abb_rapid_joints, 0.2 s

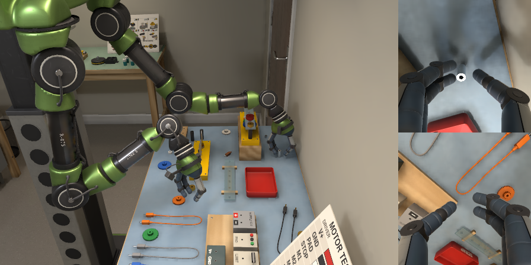R joints -24 -15 134 -36 -97 -128, 373 -163 116, 0 -1 -100, -77 64 -1, 24, tips 0 -21 146, 12 20 146, -12 20 146. L joints 2 30 64 22 -60 144, 705 209 30, 0 0 -100, 88 -48 0, 24, tips 0 21 145, 12 -20 147, -12 -20 147. Torso joints 596. Base. Camera 499 -1005 851, -9 85 -51, 100 7 -5
T_ROB_R: MoveAbsJ [-23.9,-14.8,133.9,-36.0,-97.0,-127.9], vmax, fine, tool0;
T_ROB_R: g_MoveTo 23.9;
T_ROB_R: Set_thumb [0.0,-20.9,145.6];
T_ROB_R: Set_index [11.5,20.3,146.4];
T_ROB_R: Set_middle [-11.5,19.9,146.3];
T_ROB_L: MoveAbsJ [2.2,29.5,64.1,22.4,-59.7,144.0], vmax, fine, tool0;
T_ROB_L: g_MoveTo 23.9;
T_ROB_L: Set_thumb [0.0,20.9,145.4];
T_ROB_L: Set_index [11.5,-20.2,146.5];
T_ROB_L: Set_middle [-11.5,-20.0,146.8];
Set_torso [596.4];
Set_base [0.0,0.0,0.0];

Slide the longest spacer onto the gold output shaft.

T_ROB_R: g_MoveTo 24.0;
T_ROB_R: Set_thumb [0.0,-20.8,145.5];
T_ROB_R: Set_index [11.5,20.8,146.4];
T_ROB_R: Set_middle [-11.5,20.4,146.4];
T_ROB_L: g_MoveTo 14.6;
T_ROB_L: Set_thumb [0.0,15.9,145.4];
T_ROB_L: Set_index [11.5,-15.2,146.5];
T_ROB_L: Set_middle [-11.5,-15.0,146.8];
